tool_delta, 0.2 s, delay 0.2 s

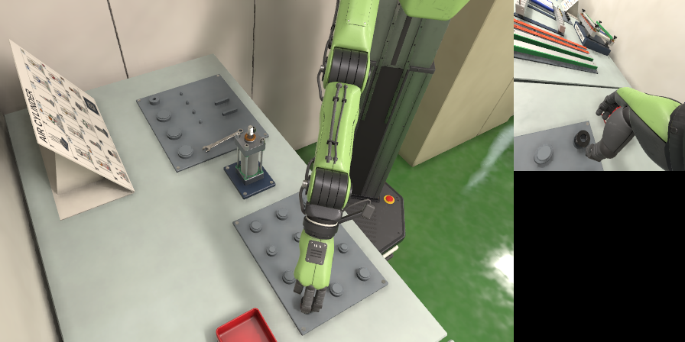R 139 785 346, 0 100 0, -24 0 -97, 59, tips 15 10 124, 24 83 125, 6 84 125, -10 40 66. Base. Camera 881, 2 77 64, 100 -3 0

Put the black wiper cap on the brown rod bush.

R500499535500500500501t500500500i500500500m500500500r500501500 B500500500
